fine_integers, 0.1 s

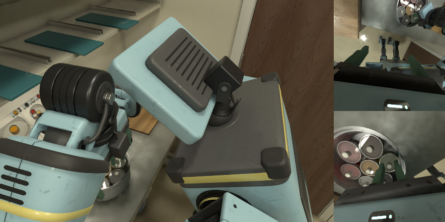R 444 1 921, 0 0 -100, -56 -83 0, 27. L 309 218 1206, 0 -21 -98, -2 -98 21, 110. Base. Camera 129 464 1582, 22 -75 -63, -95 -31 4
44371,94,92090,30009,-9274,30,2665,30853,21796,120602,29294,-273,98,11000,0,0,0

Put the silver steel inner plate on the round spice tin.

44365,149,92394,29999,-9284,21,2665,30827,21811,120592,29294,-272,98,11000,-11,-10,-1
